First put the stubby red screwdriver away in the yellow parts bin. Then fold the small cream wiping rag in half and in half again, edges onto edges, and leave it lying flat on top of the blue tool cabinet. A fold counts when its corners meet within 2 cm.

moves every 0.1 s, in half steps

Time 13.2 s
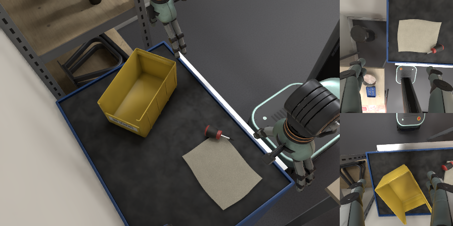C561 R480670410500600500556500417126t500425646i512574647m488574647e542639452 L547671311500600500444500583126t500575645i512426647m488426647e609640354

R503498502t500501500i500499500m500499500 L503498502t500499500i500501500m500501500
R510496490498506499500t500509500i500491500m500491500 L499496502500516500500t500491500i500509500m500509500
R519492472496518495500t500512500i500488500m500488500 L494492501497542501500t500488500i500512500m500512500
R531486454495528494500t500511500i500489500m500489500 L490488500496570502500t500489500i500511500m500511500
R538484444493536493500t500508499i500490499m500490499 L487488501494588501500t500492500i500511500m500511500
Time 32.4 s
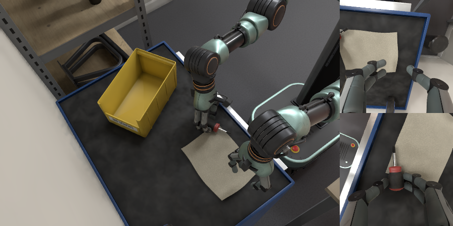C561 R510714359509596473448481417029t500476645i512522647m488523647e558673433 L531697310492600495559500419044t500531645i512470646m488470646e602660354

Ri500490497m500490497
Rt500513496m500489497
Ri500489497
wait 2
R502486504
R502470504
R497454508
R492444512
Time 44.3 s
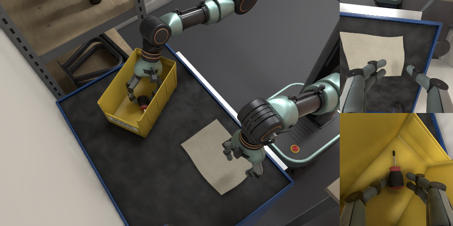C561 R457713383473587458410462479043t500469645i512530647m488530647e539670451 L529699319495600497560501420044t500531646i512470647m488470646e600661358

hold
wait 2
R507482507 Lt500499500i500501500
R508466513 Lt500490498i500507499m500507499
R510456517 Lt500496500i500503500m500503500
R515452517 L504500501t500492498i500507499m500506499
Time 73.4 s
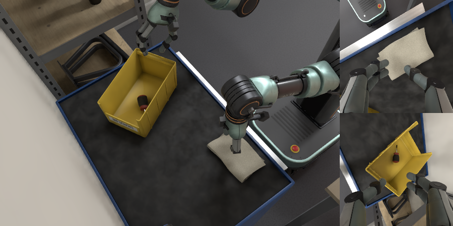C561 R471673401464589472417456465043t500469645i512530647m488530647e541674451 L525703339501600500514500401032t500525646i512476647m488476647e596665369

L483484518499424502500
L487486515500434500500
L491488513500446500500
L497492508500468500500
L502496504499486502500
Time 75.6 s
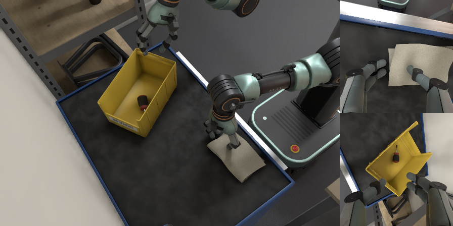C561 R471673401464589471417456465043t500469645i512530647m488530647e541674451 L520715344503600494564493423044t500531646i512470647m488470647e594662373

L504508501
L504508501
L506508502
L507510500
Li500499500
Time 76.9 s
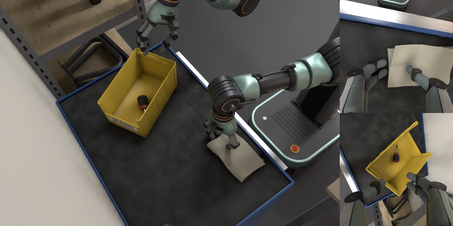C561 R471673401464589471417456466043t500469645i512530647m488530647e541674451 L519716344503600494564493423039t500529646i512471647m488473647e594661373

Lt500494500i500505500m500505500
Li500505500m500505500
Lt500495500i500505500m500505500
Lt500494500i500505500m500505500
Li500505500m500505500
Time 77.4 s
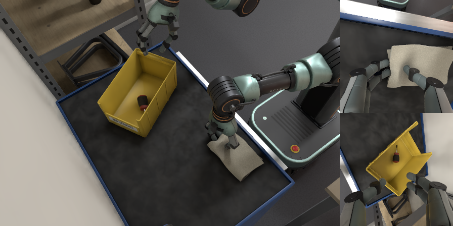C561 R471673401464589471417456465043t500469645i512530647m488530647e541674451 L520716344503600493564493423027t500523646i512478646m488481647e594661373

Lt500494500i500505500m500505500
L505510503t500501500i500505500m500505500
Lt500501500i500505500m500505500
Li500505500m500506500
Li500505500m500506500
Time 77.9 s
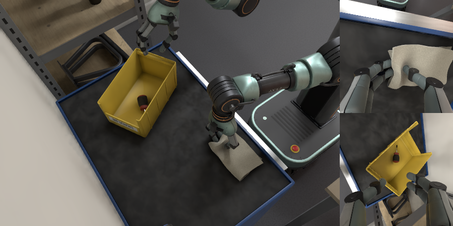C561 R471673401464589471417456466043t500469645i512530647m488530647e541674451 L519717344503600493564492423020t500522645i512484646m488488647e593660373

Li500505500m500506500
Li500505500m500506499
Li500505500m500506499
Li500505500m500506499
Li500505500m500506500
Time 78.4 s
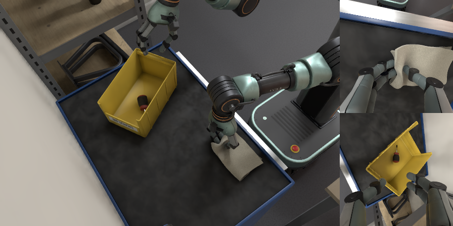C561 R471673401464589471417456466043t500469645i512530647m488530647e541674451 L519717344503600493564492423013t500523645i512491647m488494647e593660373

Li500505500m500506500
Li500506500
Li500506500
Li500507499
Lt500490497i500508496m500510495
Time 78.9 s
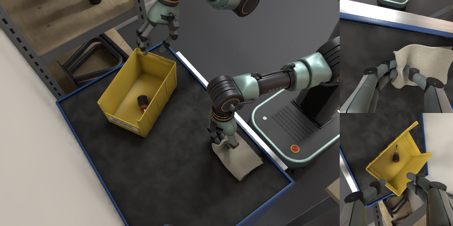C561 R471673401464589471417456466043t500469645i512530647m488530647e541674451 L519717344503600493564492423010t500523646i512497647m488497648e593660373

Lt500477491i500516491m500519490
Lt500468484i500522486m500527484
Lt500469485m500526484
Lt500470485
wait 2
L508488498510500507500
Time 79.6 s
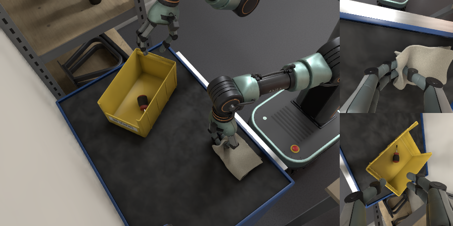C561 R471673401464589471417456466043t500469645i512530647m488530647e541674451 L519717344503600493564492423003t500519644i512500645m488499647e594661373

L513478495520500513500
L520470489528498519500
L522464486531498521500
L524466482530500523500
L523474480529500525500
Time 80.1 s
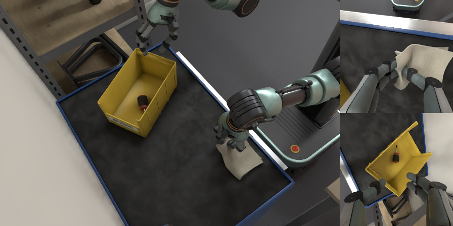C561 R471673401464589471417456465043t500469645i512530647m488530647e541674451 L522710341487598515563520425002t500519644i512500645m488498647e600672367

L525482478531498526500
L524486475531498526500
L529494469529498525500
L534500465528496524500i500521487
L534504465525496520500
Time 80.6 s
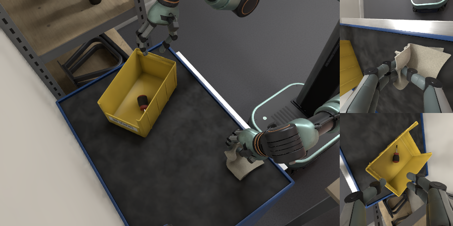C561 R471673401464589471417456465043t500469645i512530647m488530647e541674451 L528707334466586539556552436002t500518643i512499646m488498648e611681355

L528506473520498516500
L516504487510500510500
hold
hold
hold
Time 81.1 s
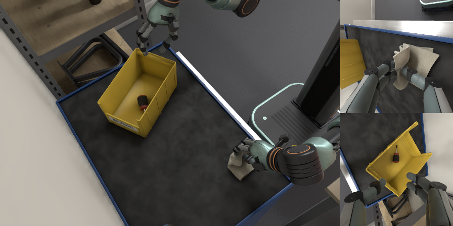C561 R471673401464589472417456465043t500469645i512530647m488530647e541674451 L532708331459579546553561441002t500517643i512499646m488498648e617684350

L502498501
hold
L507500497502500501500
L512502493503500502500
L515504488502500504500
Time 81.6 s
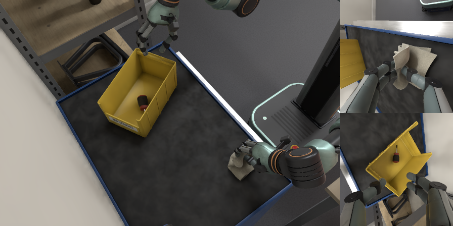C561 R471673401464589472417456465043t500469645i512530647m488530647e541674451 L533709329459578547552563442002t500517643i512499646m488498648e618684350

L516502487502500504500
L515502488503500502500
hold
hold
hold
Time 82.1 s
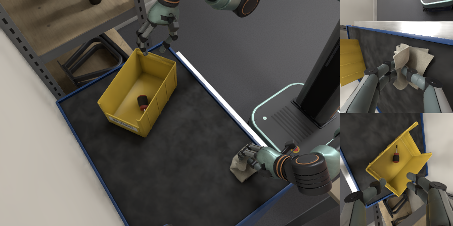C561 R471673401464589472417456465043t500469645i512530647m488530647e541674451 L535709327457577548551564443002t500517643i512499646m488498648e620685348

hold
L502498501
L499498502
hold
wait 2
L507500497
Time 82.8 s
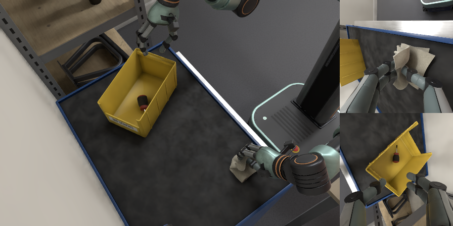C561 R471673401464589472417456465043t500469645i512530647m488530647e541674451 L534709327457577548551564443002t500517643i512499646m488498648e619684348

L510502492
L512502489
L511502491
hold
hold
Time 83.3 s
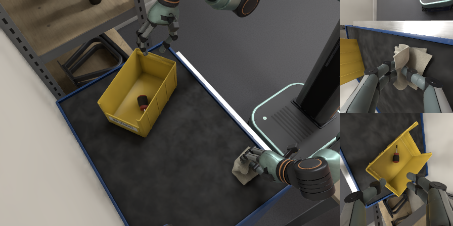C561 R471673401464589472417456465043t500469645i512530647m488530647e541674451 L536710325457577548551564443002t500517643i512499646m488498648e621684347

L503498502
hold
L503496502
L502492501
L502486501
L501482498
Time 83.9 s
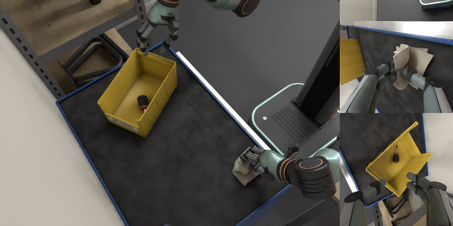C561 R471673401464589472417456465043t500469645i512530647m488530647e541674451 L536709325458577548551564443002t500517643i512499646m488498648e621684346

L503482499
hold
hold
hold
L508500496
L514504490
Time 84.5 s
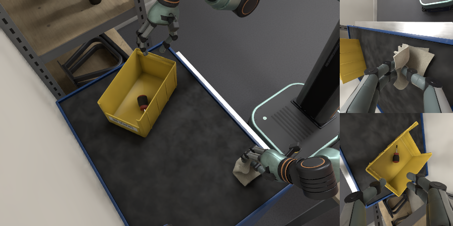C561 R471673401464589472417456465043t500469645i512530647m488530647e541674451 L537707324457577548551564443002t500517643i512499646m488498648e621683346

L516510487
L512514489
hold
hold
hold
Lt500476488i500518488m500523485
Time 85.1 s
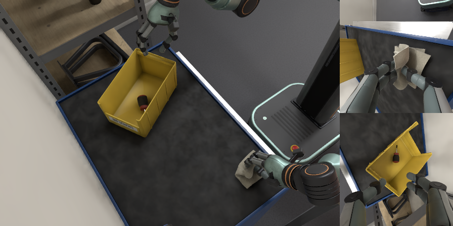C561 R471673401464589472417456465043t500469645i512530647m488530647e541674451 L539710322457577548551564443002t500517643i512499646m488498648e622684345

Lt500487495i500503495m500507493
Lt500500501i500486500m500488498
Lt500506503i500481501m500483499
Lt500508503i500482501m500484499
Lt500507502m500487500
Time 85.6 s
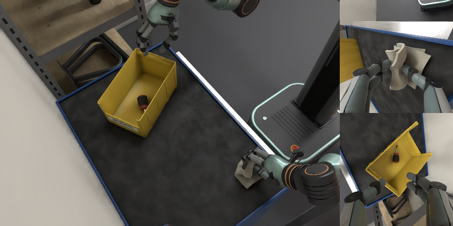C561 R471673401464589472417456465043t500469645i512530647m488530647e541674451 L539710322457577548551564443025t500522646i512479647m488480646e622684345

Lt500502500i500496500m500495500
Lm500500501
Lt500498499m500501500
Lt500494498i500504499m500503499
Lt500490497i500508498m500506498
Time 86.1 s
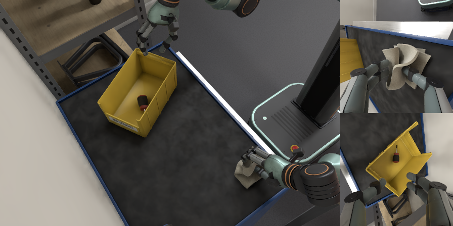C561 R471673401464589472417456465043t500469645i512530647m488530647e541674451 L539710322457577548551564443024t500520644i512479646m488478646e622684345

Lt500490497m500507498
Lt500494499m500505499
Lt500499501m500502500
Lt500502502i500500501m500500501
Lm500499501
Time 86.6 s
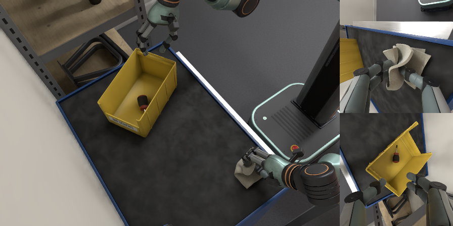C561 R471673401464589472417456465043t500469645i512530647m488530647e541674451 L539710322457577548551564443013t500514644i512484645m488483645e622684345

hold
hold
L507500497493500496500
L513500492488500489500t500501501
L516500491481500485500i500499501
L518500491477500480500t500501501
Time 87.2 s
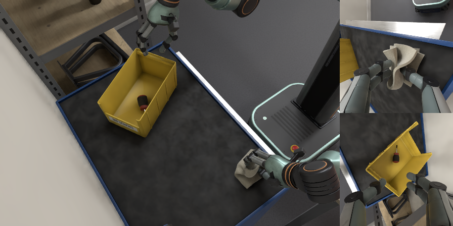C561 R471673401464589472417456465043t500469645i512530647m488530647e541674451 L541710320463583542555556438015t500515645i512484646m488483646e621684345

L517502490474500478500
L515500488476500479500
L512498493483500486500i500501500m500500501
L506498499
hold
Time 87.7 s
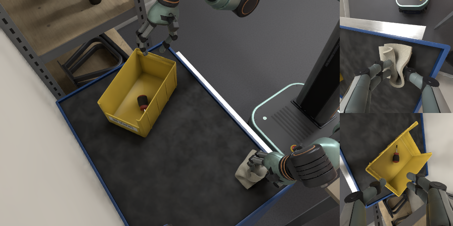C561 R471673401464589472417456465043t500469645i512530647m488530647e541674451 L544711317475593528562537431016t500516645i512484647m488482647e618683348

Lt500499500
hold
hold
L507500497496500495500t500501500
L511500491491500492500t500503500i500498500m500499500
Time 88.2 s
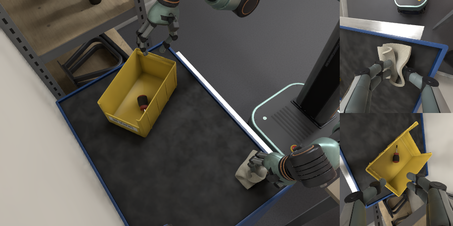C561 R471673401464589472417456465043t500469645i512530647m488530647e541674451 L544711317477594526562535430016t500516646i512484647m488483647e618682348

L512500489490500490500t500505500i500497500
L512500489490500490500
L512500489488500492500m500499500
L515500488487500494500
L514500490487500498500
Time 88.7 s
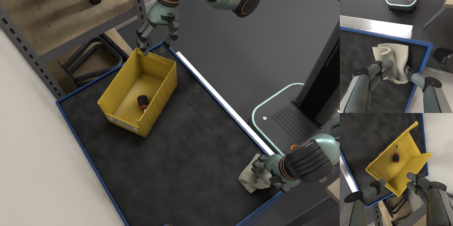C561 R471673401464589472417456465043t500469645i512530647m488530647e541674451 L548712313484597516564523427022t500520646i512481647m488481647e617682349

L513498492487498501500
hold
L504496501497500501500
hold
hold
L508490496497500505500
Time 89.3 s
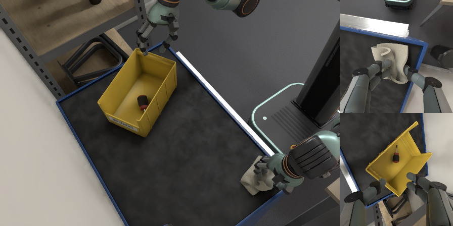C561 R471673401464589472417456465043t500469645i512530647m488530647e541674451 L549712312483598511565520426023t500520646i512481647m488481647e618684350

L517476490493500510500
L522458486487500515500
L518444488484500520500
L507438500477498520500
L495436511472496517500
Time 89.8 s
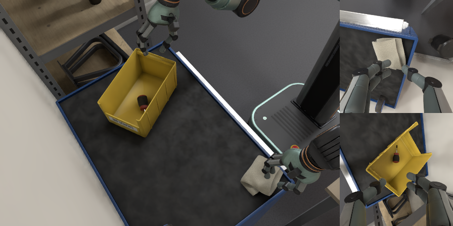C561 R471673401464589472417456465043t500469645i512530647m488530647e541674451 L552701309469595499562519424022t500520646i512481647m488481647e623689349

L477446516473494511500
L467458514481496504500
L476476508489498502500
hold
hold
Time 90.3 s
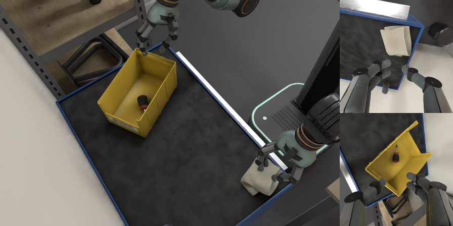C561 R471673401464589471417456465043t500469645i512530647m488530647e541674451 L546692311464592484563511424022t500520646i512481647m488481647e618689355

hold
hold
hold
L498510511507500497500t500508500i500492500m500492500
L496522519516502494500t500517500i500484500m500483500
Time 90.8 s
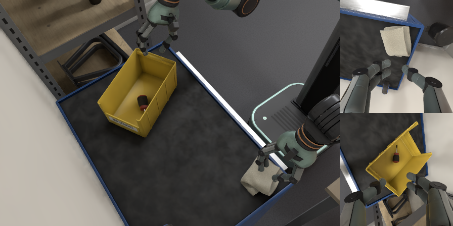C561 R471673401464589471417456465043t500469645i512530647m488530647e541674451 L546693311465593486564512424025t500522646i512479647m488480647e618689355

L494530527522504493500t500523500i500477500m500476500
L491534530523504491500t500526500i500473500m500473500
L491534528521502490500t500524500i500475500m500475500
L494530520518502491500m500484499
L495528511514502490500
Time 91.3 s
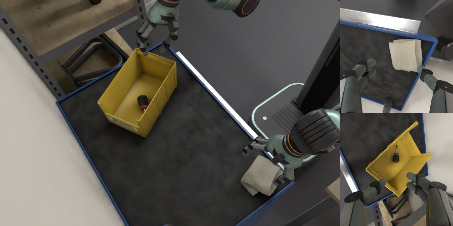C561 R471673401464589472417456465043t500469645i512530647m488530647e541674451 L544702318472596504563521425094t500556646i512445647m488445647e616687355

L497528505511500488500i500497499
L499526502509500487500
L500522500508500488500
L500514500506500492500
hold
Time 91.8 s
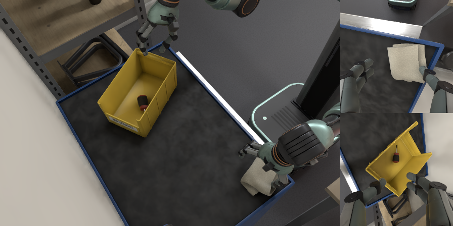C561 R471673401464589472417456465043t500469645i512530647m488530647e541674451 L543709318483598512565521427100t500559646i512442646m488442647e613683354

hold
L503498502
L503500502
L502506501502500494500
L500512500504500491500
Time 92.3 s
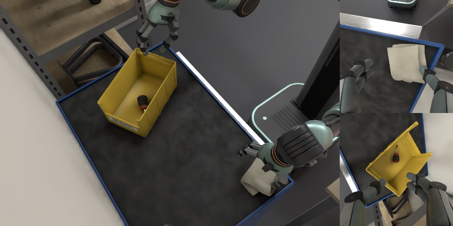C561 R471673401464589472417456465043t500469645i512530647m488530647e541674451 L543710318484598513565520427100t500559646i512442646m488442647e613682354

L500514500504500493500
L502514501
L504512501
L504510501
hold
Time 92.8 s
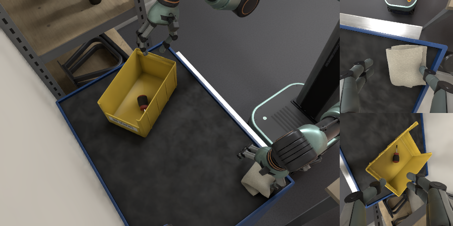C561 R471673401464589471417456465043t500469645i512530647m488530647e541674451 L543713318487598515566519427100t500559646i512442646m488442647e612681353

hold
Lt500501499
hold
L501502503
L498502503
L496500502
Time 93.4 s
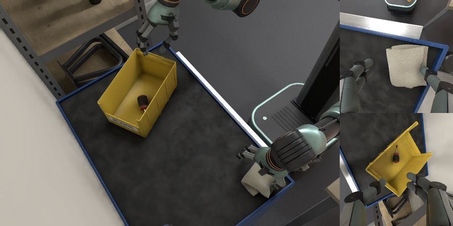C561 R471673401464589472417456465043t500469645i512530647m488530647e541674451 L543714318487598514566519427101t500560645i512442646m488442647e612681354

L490500500
L487500498t500499501
L487500498
L488500499
L493500500
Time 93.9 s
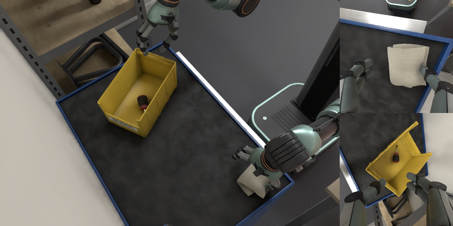C561 R471673401464589471417456465043t500469645i512530647m488530647e541674451 L539714318488598514566519428100t500560645i512442646m488442647e610678353

hold
hold
hold
L499504509t500499501
L494504515
L489504524
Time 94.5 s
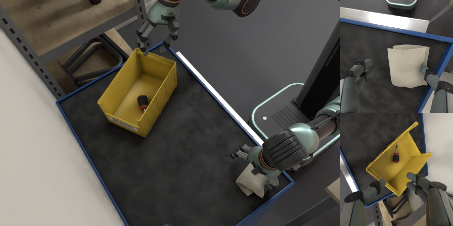C561 R471673401464589472417456465043t500469645i512530647m488530647e541674451 L538714319488598514566519427101t500561646i512442646m488442647e609677354

L484504530
L482504534
L481504535t500497500
L483504532
L486504527
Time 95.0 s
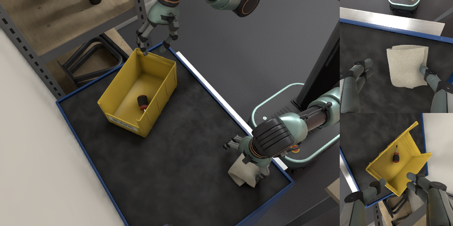C561 R471673401464589472417456465043t500469645i512530647m488530647e541674451 L533714326488598514566518427100t500559645i512442646m488442647e607677358

L491504520t500497501
L494504515
hold
hold
hold
L502488504502500501500
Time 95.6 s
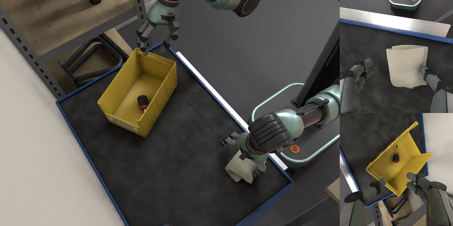C561 R471673401464589471417456465043t500469645i512530647m488530647e541674451 L532714328488598514566518427099t500559646i512442646m488442647e606677360

L503472502
L504462498t500499500
L506462492507502504500t500501500
L512472482515502513500t500502499
L520482467523504520500
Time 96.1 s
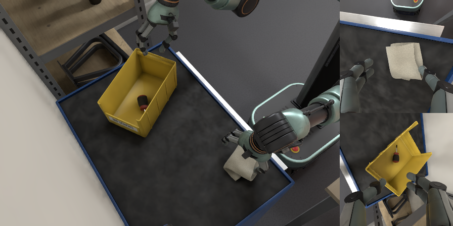C561 R471673401464589471417456466043t500469645i512530647m488530647e541674451 L533707327484597519565525428098t500558646i512442646m488442647e606675356

L526488455531504526500
L528490449537506530500
L528490449538506533500
L527490453535504531500
L522490464529502525500
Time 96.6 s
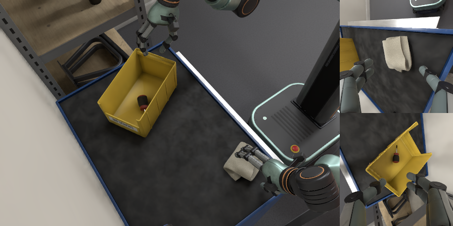C561 R471673401464589472417456465043t500469645i512530647m488530647e541674451 L538704315463580547551560438100t500559645i512442646m488442646e618673341

L518492474523502520500
L511494488514502512500
L505496496
hold
hold
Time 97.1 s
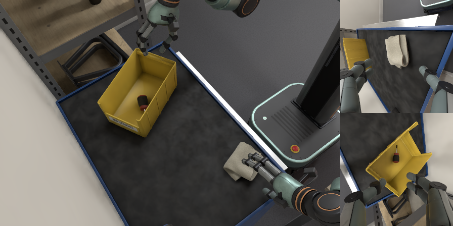C561 R471673401464589472417456465043t500469645i512530647m488530647e541674451 L540703311456570556544571445100t500559645i512442646m488442646e620669336

hold
hold
L504498505
L503500507
hold
hold
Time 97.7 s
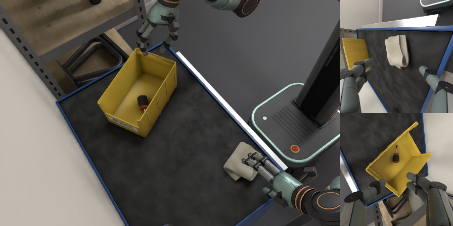C561 R471673401464589472417456465043t500469645i512530647m488530647e541674451 L540703311456570556544571445100t500559645i512442646m488442646e621670336

hold
L502498504500494500500t500491500i500509500m500509500
L501498506500488500500t500487500i500513500m500512500
L502504508500482500500i500512500m500512500
L499508509499478502500i500512500m500512500
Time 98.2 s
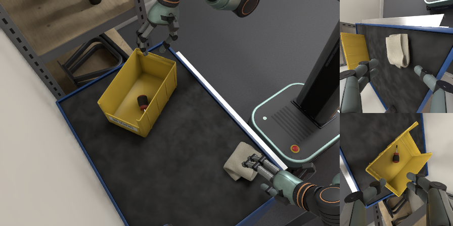C561 R471673401464589472417456465043t500469645i512530647m488530647e541674451 L540704312451571552549571449076t500547645i512454646m488454646e623675338

L499512509500476500500t500497500i500512500m500512500
L498514511500478500500t500496500i500512500m500512500
L499522509500486500500t500493500i500510500m500511500
L497532508t500491500i500505500m500505500
L496526507t500488500i500504500m500504500
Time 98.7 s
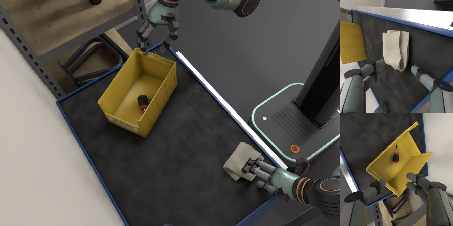C561 R471673401464589472417456465043t500469645i512530647m488530647e541674451 L539710313445571545555571456053t500539645i512468647m488468647e627685341

L494518508t500496500i500504500m500504500
L493508510t500487498i500513498m500513498
L491500513t500498500i500502500m500502500
L488494514t500499500i500497500m500497500
L490488510t500502501i500494501m500494501
